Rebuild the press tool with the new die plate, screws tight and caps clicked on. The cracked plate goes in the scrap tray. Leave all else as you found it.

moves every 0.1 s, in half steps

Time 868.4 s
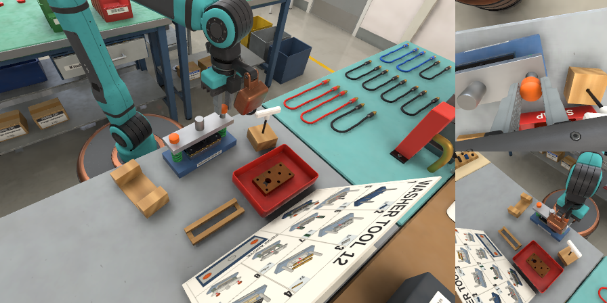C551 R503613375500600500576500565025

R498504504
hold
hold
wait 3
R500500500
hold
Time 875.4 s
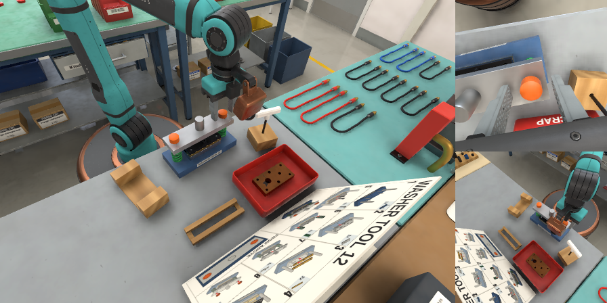C551 R503618376501600500577500564050

R498458501
R497450499
R495446499500498500510
R492450493
R489450488
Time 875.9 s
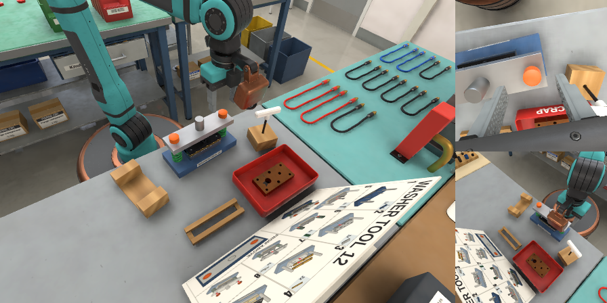C551 R502608375501600500576499564060

R479454475
R469452462
R456452447
R450450436
R443448429
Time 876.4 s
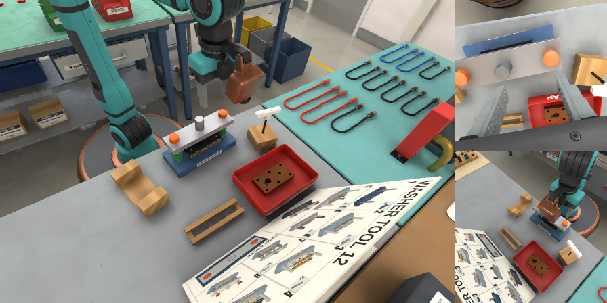C551 R496598367501600500576499565060

R441448425
R439448425
R440450426
R444454430
R451458438
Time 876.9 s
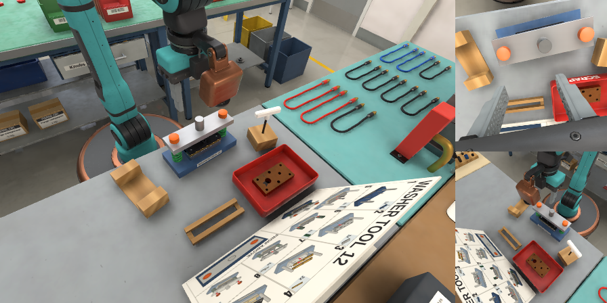C551 R484588351502600500576499565060

R457464449
R465470458
R472476472
R482484480
R490490490
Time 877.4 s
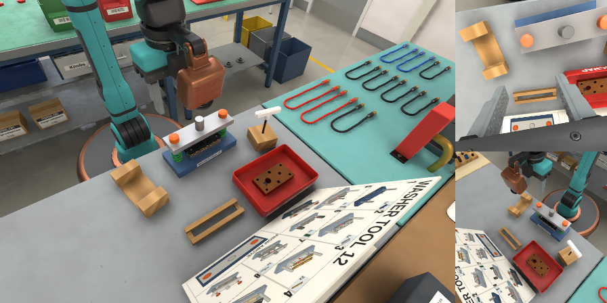C551 R477582343501600500576499565060

hold
hold
hold
hold
hold
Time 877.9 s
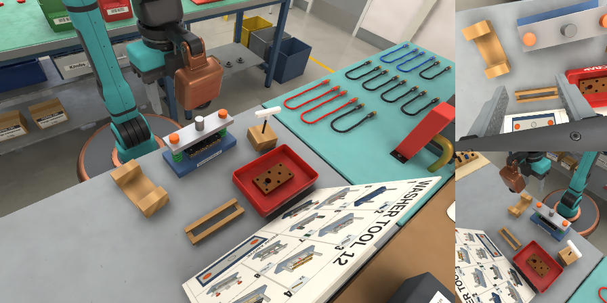C551 R477582342501600500576499565060

hold
R499498503
hold
hold
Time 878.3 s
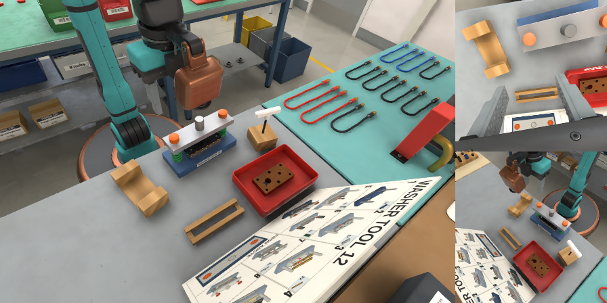C551 R477582342501600500576499565060

R499498503
done
